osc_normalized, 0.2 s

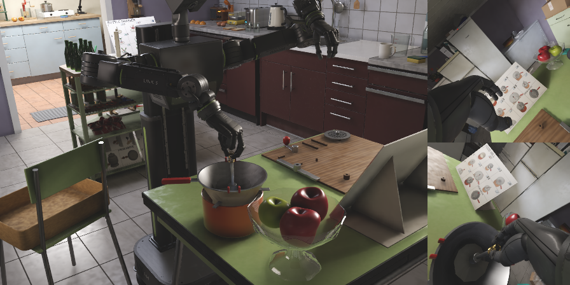R 618 -191 212, 1 0 -100, 86 50 0, 9, tips 13 28 104, 20 49 106, 5 51 105, -8 35 47, -18 35 43. L 522 257 399, 25 -5 -97, -95 17 -26, 42, tips 12 -12 104, 20 -66 105, 5 -67 105, -8 -34 55, -18 -33 50. Camera 1502 -818 671, -78 51 -37, 56 83 -4

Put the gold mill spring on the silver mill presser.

[-0.001, 0.005, -0.098, 0.000, 0.000, 0.000, 1.00, 0.000, 0.000, 0.000, 0.000, 0.000, 0.000, 0.000, 0.000, 0.000, 0.000, 0.000, 0.000, 0.000, 0.000, 0.000, 0.000, 0.000, 0.000, 0.000, 0.000, 0.000, -0.04, 0.000, 0.000, 0.000, 0.000, 0.000, 0.000, 0.000, 0.000, 0.000, 0.000, 0.000, 0.000, 0.000, 0.000, 0.000]
